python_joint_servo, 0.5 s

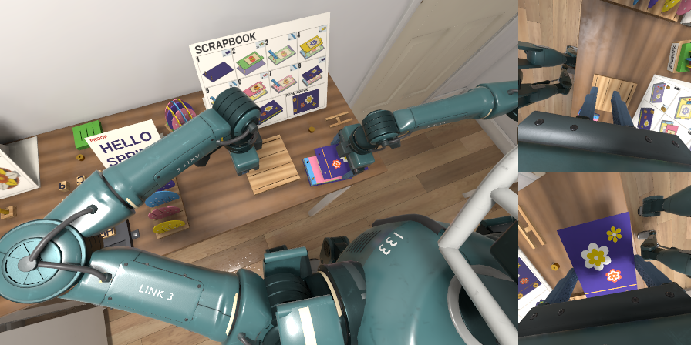R joints 99 25 -106 117 -94 74 -3, 376 -48 949, 10 2 -99, -99 -8 -10, 99. L joints 130 63 -120 125 -72 86 -22, 356 255 1064, 0 0 -100, 98 20 0, 26. Torso joints 416. Base. Camera 125 271 1596, 35 -10 -93, -17 -98 4
right.servo_j([1.731, 0.437, -1.857, 2.034, -1.639, 1.292, -0.051])
right.gripper.move(0.099)
left.servo_j([2.277, 1.095, -2.088, 2.182, -1.249, 1.497, -0.379])
left.gripper.move(0.026)
torso.move(0.416)
base.move(0.000, 0.000, 0.000)

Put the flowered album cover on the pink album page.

right.servo_j([1.633, 0.411, -1.898, 1.936, -1.627, 1.266, -0.099])
right.gripper.move(0.086)
left.servo_j([2.281, 1.140, -2.094, 2.211, -1.262, 1.515, -0.387])
